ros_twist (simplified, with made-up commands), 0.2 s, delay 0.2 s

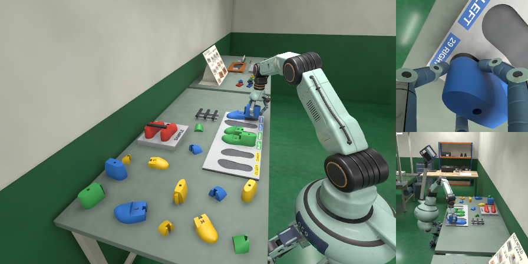R -85 -619 51, 1 3 -100, 89 -46 0, 51, tips 0 -30 146, 31 17 146, -31 17 146. Base. Camera 560 293 598, -25 -81 -54, -95 31 -1

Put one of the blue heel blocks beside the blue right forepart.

twist: {linear: {x: 0.002, y: 0.003, z: -0.026}, angular: {x: 0.00, y: 0.00, z: 0.00}}
gripper: {position: 0.036}
thumb: {thumb_x: 0.000, thumb_y: 0.000, thumb_z: 0.000}
index: {index_x: 0.000, index_y: 0.000, index_z: 0.000}
middle: {middle_x: 0.000, middle_y: 0.000, middle_z: 0.000}
cmd_vel: {linear: {x: 0.000, y: 0.000}, angular: {z: 0.00}}
